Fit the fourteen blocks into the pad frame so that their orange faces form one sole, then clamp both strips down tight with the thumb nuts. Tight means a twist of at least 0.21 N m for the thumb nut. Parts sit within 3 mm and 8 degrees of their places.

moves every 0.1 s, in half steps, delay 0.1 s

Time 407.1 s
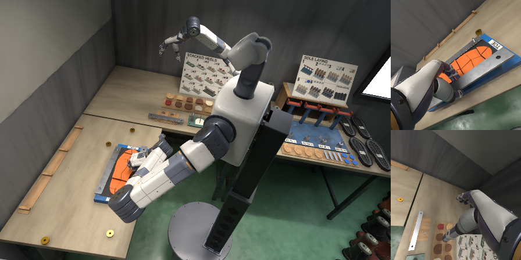C543 R491658560500600500410500543096t515488623i521606624m504606625r487607622l472604602e581652573 L469749434495600501599505491027t516475624i523433625m506433626r490457556l478458551e475688352

hold
hold
L501500497498502501500
L502502495
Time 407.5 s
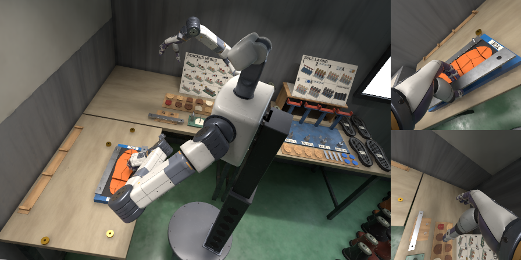C543 R491658560500600500410500543096t515488623i521606624m504606625r487607622l472604602e581652573 L469749434495600500599505490027t515475624i524433625m506433626r490457556l478458551e475688352

L502502495498502501500
L503502496
L502502499497502499500
hold
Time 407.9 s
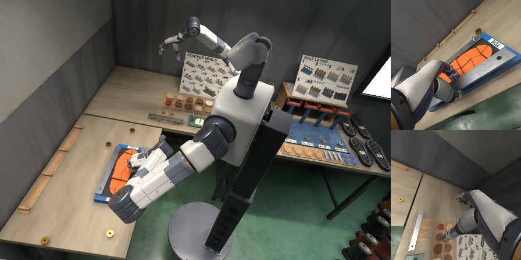C543 R491658560500600500410500543096t515488623i521606624m504606625r487607622l472604602e581652573 L469749433494600499599506489027t515475624i524433625m506433626r490457556l478458551e475688351

L500500500
hold
hold
hold
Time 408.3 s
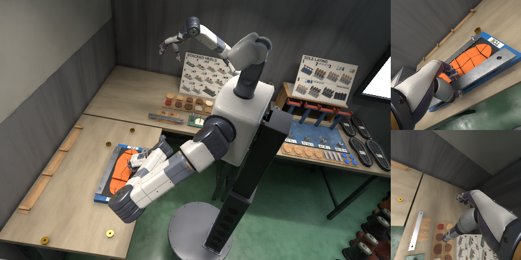C543 R491658560500600500410500543096t515488623i521606624m504606625r487607622l472604602e581652573 L469750433495600499599505488027t515475624i524433625m506433626r490457556l478458551e475688351

hold
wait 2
L500500500500498500500
hold
L501498502500498500500
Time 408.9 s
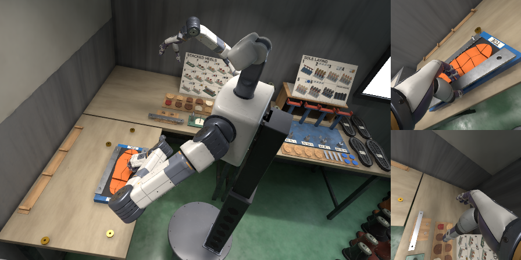C543 R491658560500600500410500543096t515488623i521606624m504606625r487607622l472604602e581652573 L469750433495600498599505489027t515475624i524433625m506433626r490457556l478458551e475688351

L501498502500498500500
hold
L500500500500498500500
L500502500
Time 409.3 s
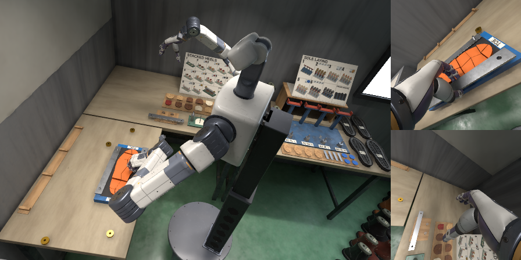C543 R491658560500600500410500543096t515488623i521606624m504606625r487607622l472604602e581652573 L469750433495600498599505491027t515475624i524433625m506433626r490457556l478458551e475689352

hold
L500502500
L500502500
L501502502
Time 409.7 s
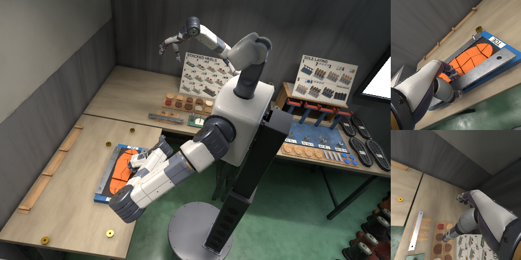C543 R491658560500600500410500543096t515488623i521606624m504606625r487607622l472604602e581652573 L469751433495600498599505491027t515475624i524433625m506433626r490457556l478458551e475689352

hold
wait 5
L499500498
L499502498t501484496m500509496
L499502498498500501500
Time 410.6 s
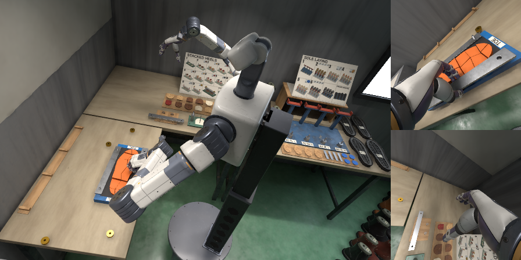C543 R491658560500600500410500543096t515488623i521606624m504606625r487607622l472604602e581652573 L469751433495600498599505491027t515475624i524433625m506433626r490457556l478458551e475689352

L502502499
hold
L500502500
L500502500
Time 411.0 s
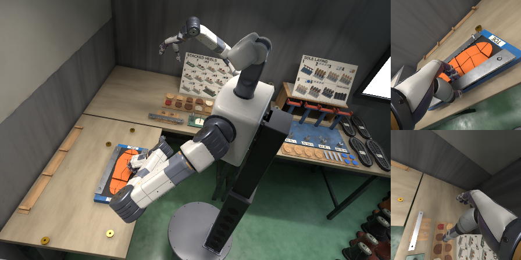C543 R491658560500600500410500543096t515488623i521606624m504606625r487607622l472604602e581652573 L469752433494600498599505491027t515475624i524433625m506433625r490457556l478458551e475690352

L500502500
hold
L500500500
hold
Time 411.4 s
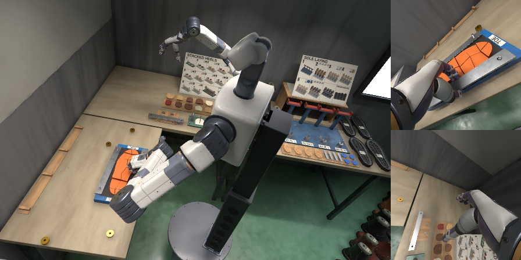C543 R491658560500600500410500543096t515488623i521606624m504606625r487607622l472604602e581652573 L469752433494600498599505491027t515475624i524433625m506433625r490457556l478458551e476690352

hold
hold
hold
L500500500
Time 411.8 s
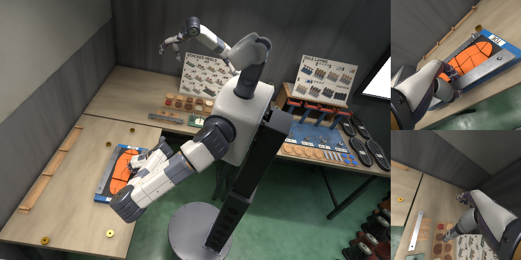C543 R491658560500600500410500543096t515488623i521606624m504606625r487607622l472604602e581652573 L469752433494600498599505491027t515475624i524433625m506433625r490457556l478458551e476690352

hold
L501502502
L501502502502500499500
hold
hold
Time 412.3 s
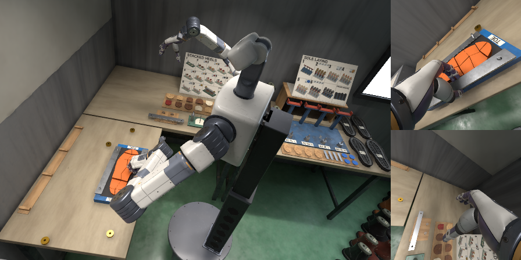C543 R491658560500600500410500543096t515488623i521606624m504606625r487607622l472604602e581652573 L469753433495600498599505491027t515475624i524433625m506433625r490457556l478458551e476690352

hold
L500500500t501492498i499503499m500504498
Lt501500500i500501500m500501500
Lt500502500i500498500m500498500
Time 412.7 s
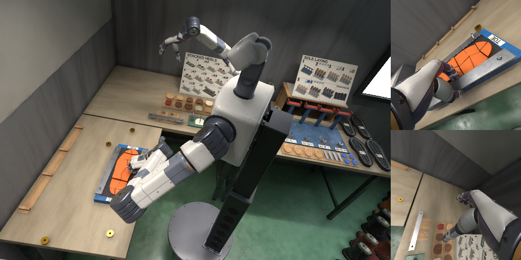C543 R491658560500600500410500543096t515488623i521606624m504606625r487607622l472604602e581652573 L469753433495600498599505491029t515476624i524432625m506433625r490457556l478458551e476690352

Lt500504500i500496500m500496500
Lt500509500i500489500m500489500r500501502l500501501
Lm500490500r500500504l501503503
Li500492500r500501505l500501504
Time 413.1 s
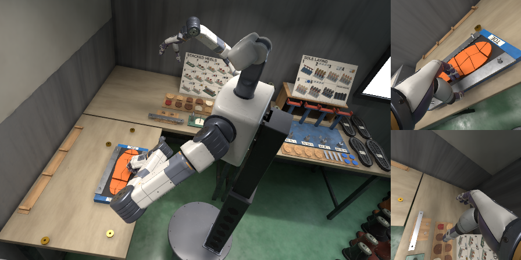C543 R491658560500600500410500543096t515488623i521606624m504606625r487607622l472604602e581652573 L469753433495600498599505491046t515484625i524424625m506423625r490458558l478460552e476690352

Li500496500r500501503l501501503
Li500499500r500503504l500499504
Ll501501504
Lr500501503l501501504
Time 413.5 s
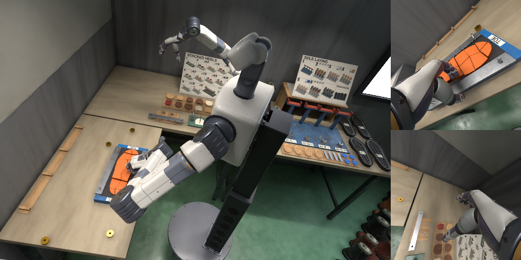C543 R491658560500600500410500543096t515488623i521606624m504606625r487607622l472604602e581652573 L469753433495600498599505491050t515486625i524420625m506421625r490460563l478460557e476690352

L500498500r500500502
Ll500500501
L500496500r500499501
L500496500
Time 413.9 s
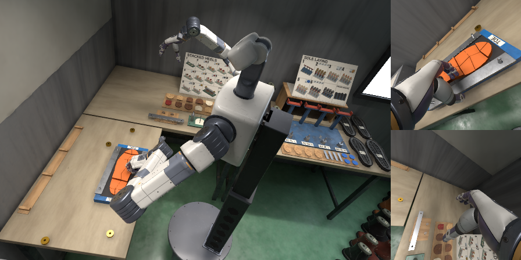C543 R491658560500600500410500543096t515488623i521606624m504606625r487607622l472604602e581652573 L469753433495600498599505491050t515486625i524420625m506421625r490460565l479461560e476690352

L500494500r500500501
L500492500
L500492500
L498492501
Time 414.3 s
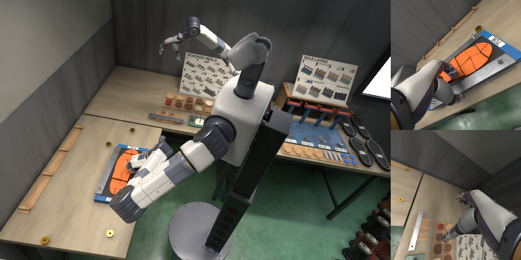C543 R491658560500600500410500543096t515488623i521606624m504606625r487607622l472604602e581652573 L469751433495600498599505491050t515486625i524420625m506421625r490460566l479461560e476690352

L498492501
L500494500
hold
L500498500
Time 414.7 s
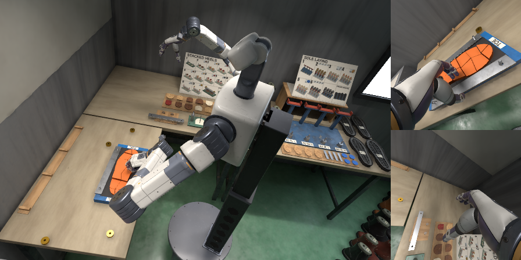C543 R491658560500600500410500543096t515488623i521606624m504606625r487607622l472604602e581652573 L469750433495600498599505491050t515486625i524420625m506421625r490460566l479461560e475689352

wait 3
Li499499501
Lt500506501i498492502m499509497
Lt499515501i495483501m499526481
Lt499522499i494479498m500532462
Lt500519498i494484497m501522458
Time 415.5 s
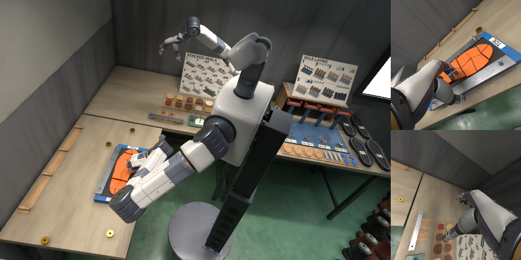C543 R491658560500600500410500543096t515488623i521606624m504606625r487607622l472604602e581652573 L469750433495600498599505491056t515493626i522411627m505434618r490460566l479461560e475689352

Lm501508472
Li498497499m500501489
Lm500501496
hold
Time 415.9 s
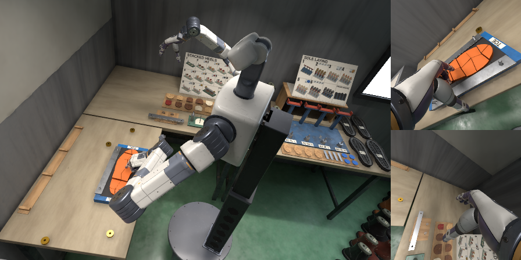C543 R491658560500600500410500543096t515488623i521606624m504606625r487607622l472604602e581652573 L469750433495600498599505491071t515512623i516394624m506456576r490460566l479461560e475689352

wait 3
Lt500498501i500501501
L500494500t500482502i500512502
L501488502t500483501i500512501
L495480507500502500500t500488500i500514501
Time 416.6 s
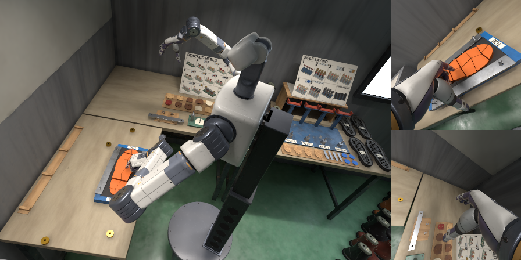C543 R491658560500600500410500543096t515488623i521606624m504606625r487607622l472604602e581652573 L469749433495600498599505491057t515501625i515403625m506457575r490460566l479461560e475689352

L485478514500504500500t500490499i500512500
L472482528500508500500t500487500i500512500e481486516
L458490541499512498500t500492500i500511500
L446496552499516498500t500496500i500505500
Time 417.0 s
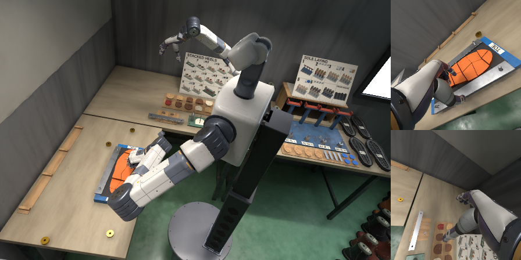C543 R491658560500600500410500543096t515488623i521606624m504606625r487607622l472604602e581652573 L465745437495600499599505487033t515486624i515419625m506457575r490460566l479461560e472687355

L440498558501518497500t500502500i499500500
L437500561502520499500t500496500i500504500m500500499r500500499e476484532
L435502562502520499500t500498500i500502500m500499500r500499500
L433502563501520497500t500495499i500506499m500500499
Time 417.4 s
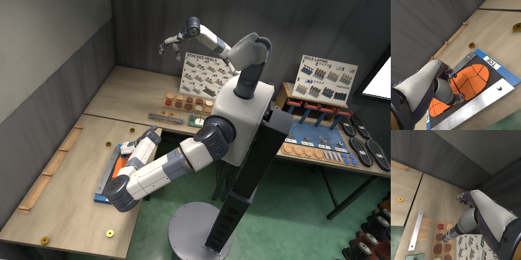C543 R491658560500600500410500543096t515488623i521606624m504606625r487607622l472604602e581652573 L453745449496600499596503474028t515484624i515424626m506457574r490460566l479461560e467684362

L433502563501520497500t500499500i500499500m500500501
L432500566502520499500t500501500i500499500
L434500565502520499500r500501500e481484550
L433500567501520497500
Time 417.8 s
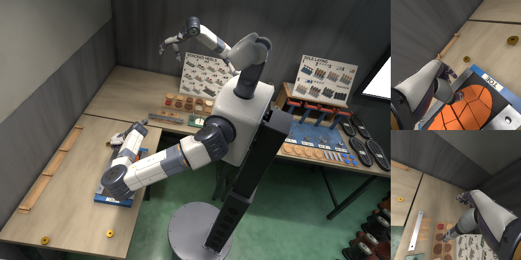C543 R491658560500600500410500543096t515488623i521606624m504606625r487607622l472604602e581652573 L439746462498600500592502460027t515482624i515424625m506457575r490459566l479461560e463682372

L435500567501520497500
L437504566502520499500
L439508560500518500500
L452522547500514500500
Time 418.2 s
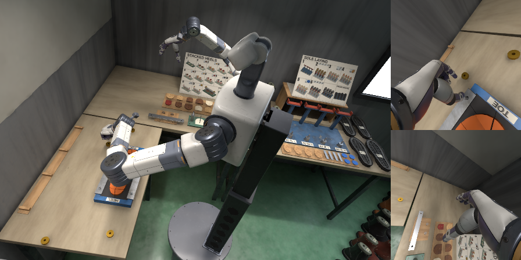C543 R491659560500600500410500543096t515488623i521606624m504606625r487607622l472604602e581652573 L425746476500600500585500448028t515483624i515424625m506457575r490460566l479461560e461680384

L469536531500510500500
L485544514e505510527
L496540504
L499528498
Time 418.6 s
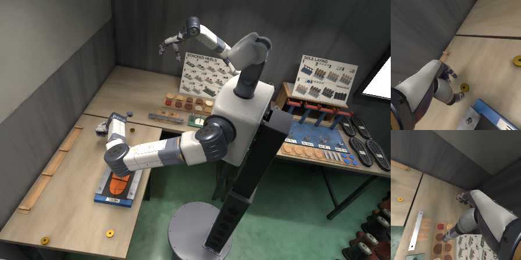C543 R491659560500600500410500543096t515488623i521606624m504606625r487607622l472604602e581652573 L419753482500600499582499443028t515483624i515424625m506457575r490460566l479461560e462681391

L501520497
hold
hold
hold
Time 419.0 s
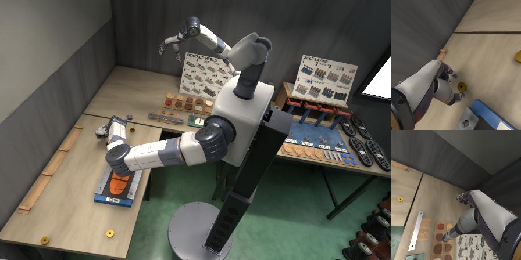C543 R491658560500600500410500543096t515488623i521606624m504606625r487607622l472604602e581652573 L419756482500600500582500443028t515483624i515424625m506457575r490460566l479461560e462683391

hold
hold
L500502500502506499500
L500504500502514499500
L500508496500520500500
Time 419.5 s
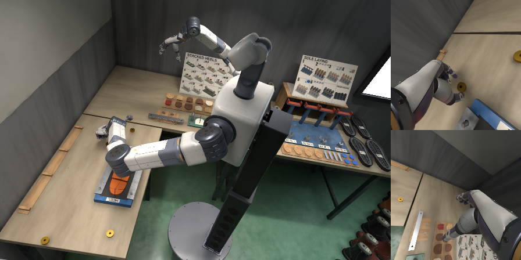C543 R491658560500600500410500543096t515488623i521606624m504606625r487607622l472604602e581652573 L419757482500600500579500439028t515483624i515424625m506457575r490460566l479461560e462683391

L500512496500522500500
L501514497500520500500
L501516497500518500500
L501516497500514500500
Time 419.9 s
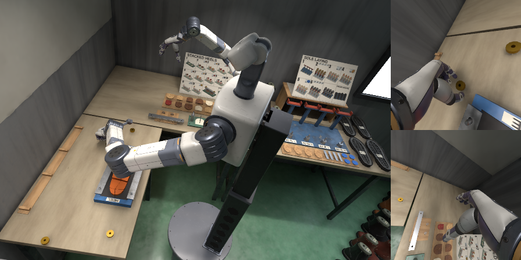C543 R491658560500600500410500543096t515488623i521606624m504606625r487607622l472604602e581652573 L420760481500600500570500428028t515483624i515424625m506457575r490460566l479461560e462682390

L498514496502508499500
L500512500502504499500
L500508500
L502506499
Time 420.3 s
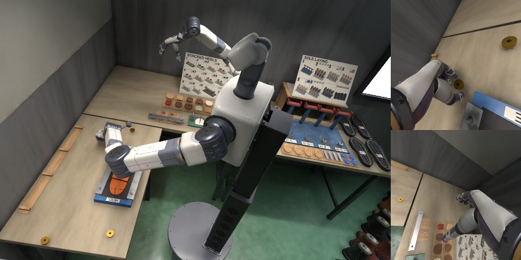C543 R491658560500600500410500543096t515488623i521606624m504606625r487607622l472604602e581652573 L420762481501600501567500425028t515483624i515424625m506457575r490460566l479461560e462683390

L500504500
hold
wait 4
Lt500495500i500505500
hold
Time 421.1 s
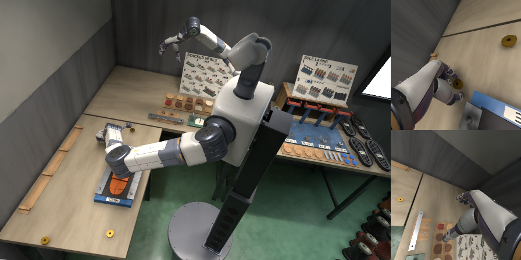C543 R491658560500600500410500543096t515488623i521606624m504606625r487607622l472604602e581652573 L420763481501600501567500426027t515483624i515424625m506457575r490460566l479461560e462683390

L501498502i500505500
Lt500496500i500505500
Li500505500
Lt500496500i500505500
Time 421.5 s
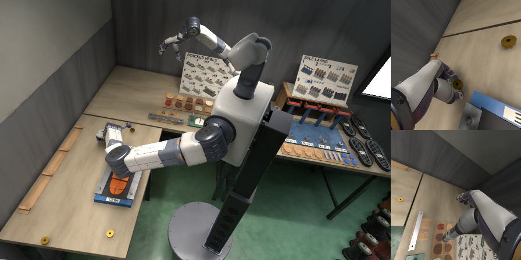C543 R491658560500600500410500543096t515488623i521606624m504606625r487607622l472604602e581652573 L420762481501600501567500425018t515477624i515431625m506457575r490460566l479461560e462683390

Lt500496500i500505500
Lt500499500i499500500
Lt500497499i500505498m500500499
Lt500493498i501509497m500500497r500500497l500500498
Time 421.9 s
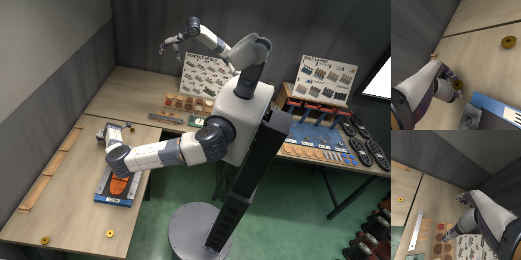C543 R491658560500600500410500543096t515488623i521606624m504606625r487607622l472604602e581652573 L420762481501600501567500425016t515475624i515433625m506457575r490460566l479461560e462683390

Lt500490498i501510497l501500497
Lm500500497r500500497
Lt501490498i501508498m500500497r500500497l501499497
Lm500500497r500500497
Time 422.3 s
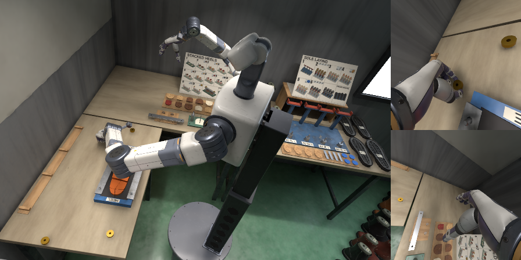C543 R491658560500600500410500543096t515488623i521606624m504606625r487607622l472604602e581652573 L420762481501600501567500426014t515475624i515435625m506456571r490460562l479461556e462683390

Lm500500497r500500497l500500498
Lm500500497r500499497l500500498
hold
Lm500500497r500499498l500499498
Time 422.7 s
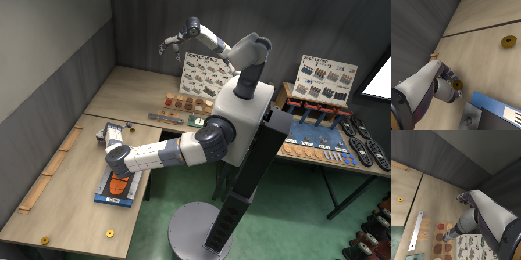C543 R491658560500600500410500543096t515488623i521606624m504606625r487607622l472604602e581652573 L420762481501600501567500426014t515475624i515434625m506456567r490460559l479460553e462683390

L500496500
L500488500m500500497r500499498l500499498
L499478498
L498468496
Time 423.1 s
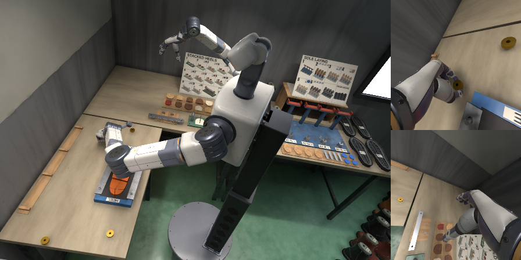C543 R491658560500600500410500543096t515488623i521606624m504606625r487607622l472604602e581652573 L420760481501600501567500425014t515475624i515434625m506456564r490459557l478459551e462682389

L499458498t500491498m500498499r499498499l500499500
L502450499e487472487
L512448492
L524452481
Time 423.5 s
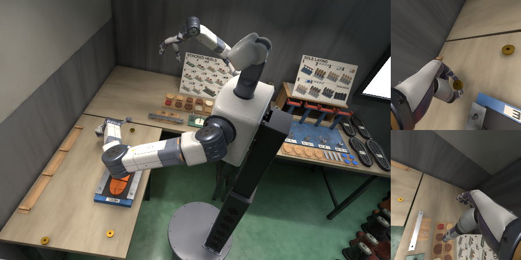C543 R491658560500600500410500543096t515488623i521606624m504606625r487607622l472604602e581652573 L420752481501600501567500426015t515475624i515434625m506455563r490457556l478458551e460679387

L538466469
L548480462
L549496459
L545502464
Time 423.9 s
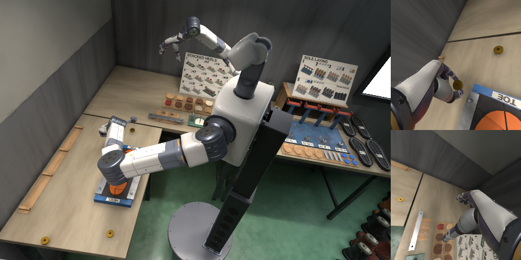C543 R491658560500600500410500543096t515488623i521606624m504606625r487607622l472604602e581652573 L429746473500600501567500426015t515475624i515434625m506455563r490457556l478458551e460677375

L536506473497500499500e503500471
L527510482
L513512491
L503514496
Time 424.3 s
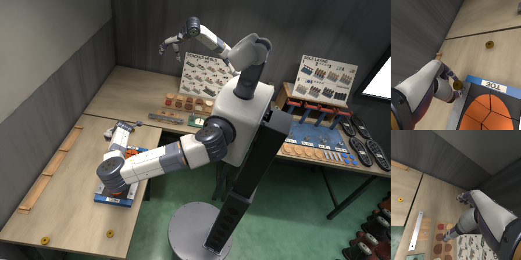C543 R491658560500600500410500543096t515488623i521606624m504606625r487607622l472604602e581652573 L435748469501600500567499426015t515475624i515434625m506455563r490457556l478458551e461677371

hold
hold
L500500500
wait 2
L499500498
L501500497
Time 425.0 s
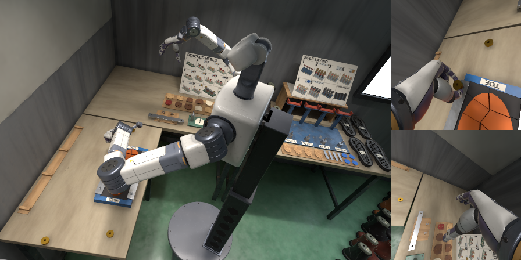C543 R491658560500600500410500543096t515488623i521606624m504606625r487607622l472604602e581652573 L435749469501600500567499426015t515475624i515434625m506455563r490457556l478458551e461678371

L500500496503500501500
L502500495
hold
hold
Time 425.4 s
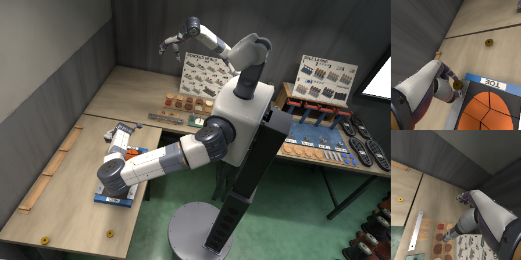C543 R491658560500600500410500543096t515488623i521606624m504606625r487607622l472604602e581652573 L435749468500600501567500426015t515475624i515434625m506455563r490457556l478458551e462678370

hold
hold
hold
L499500498
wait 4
L502500499
hold
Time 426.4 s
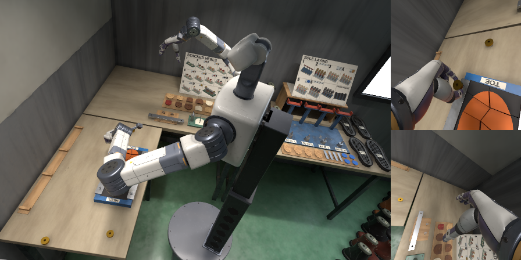C543 R491658560500600500410500543096t515488623i521606624m504606625r487607622l472604602e581652573 L435749468500600501567500426015t515475624i515434625m506455563r490457556l478458551e462678369

hold
L500502500
hold
hold
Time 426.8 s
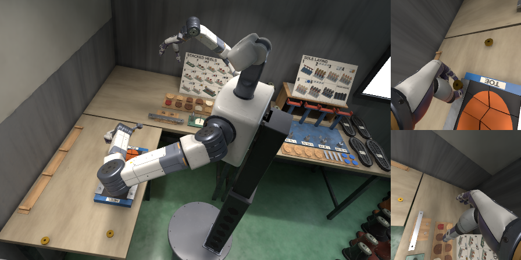C543 R491658560500600500410500543096t515488623i521606624m504606625r487607622l472604602e581652573 L435749468500600501567500426015t515475624i515434625m506455563r490457556l478458551e462678369

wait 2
L501500502
L501502502
hold
L500502500
L500502500
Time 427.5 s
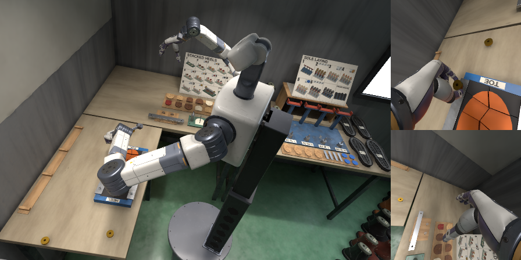C543 R491658560500600500410500543096t515488623i521606624m504606625r487607622l472604602e581652573 L435750468500600501567500426015t515475624i515434625m506455563r490457556l478458551e462678370

hold
L500502500
L500502500
L500504500
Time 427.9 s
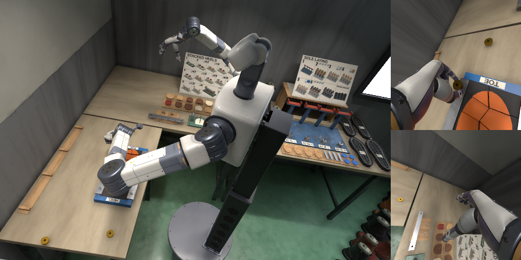C543 R491658560500600500410500543096t515488623i521606624m504606625r487607622l472604602e581652573 L435750468500600501567500426015t515475624i515434625m506455563r490457556l478458551e462679370

hold
L500502500
L500502500
hold
